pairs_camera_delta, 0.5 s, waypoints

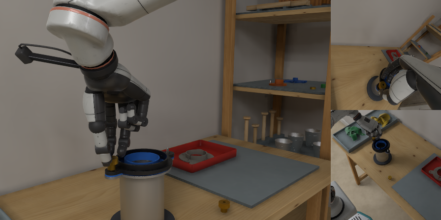R -111 84 681, 2 98 22, 22 -22 95, 33, tips 20 38 176, 35 93 178, 8 92 178, -14 59 82, -30 57 74. Base. Camera 404, 0 -98 -18

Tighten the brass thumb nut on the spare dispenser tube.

position x=+1 y=-1 z=-1 rotation rx=-0.1 ry=-47.3 rz=-8.1 grip=+2 thumb thumb_x=+1 thumb_y=+0 thumb_z=+0 index index_x=-1 index_y=+2 index_z=+1 middle middle_x=+0 middle_y=+3 middle_z=+0 ring ring_x=+0 ring_y=+0 ring_z=+8 little little_x=+0 little_y=-1 little_z=+6 | base forward=+0 left=-1 turn_left=+0.0
